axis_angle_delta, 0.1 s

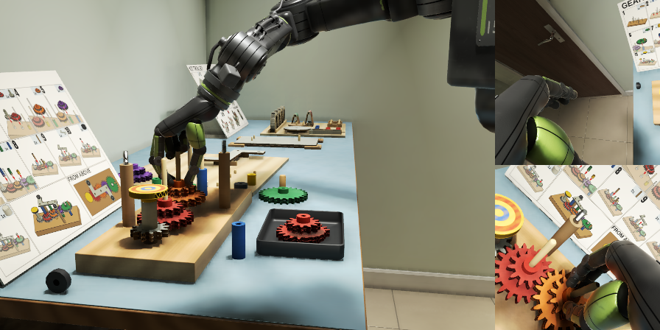R 473 -320 916, 0 0 -100, 94 -35 0, 14, tips 15 33 124, 24 62 126, 6 61 125, -10 43 56, -22 42 51. L 424 -45 1273, 0 0 -100, -100 0 0, 96, tips 15 12 123, 21 -106 124, 4 -106 125, -13 -107 122, -28 -104 102. Base. Camera 665 493 1108, -35 -91 -20, -93 36 0

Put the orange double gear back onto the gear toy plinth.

right position: 0.0 -0.2 -0.1; rotation: -0.54 0.54 -0.64 0.3; gripper: 0.0; thumb: 0.0 0.4 -0.1; index: 0.0 -0.2 -0.1; middle: 0.0 -0.2 -0.1; ring: 0.0 -0.1 0.0; little: 0.0 0.0 0.0
left position: 0.0 0.0 0.0
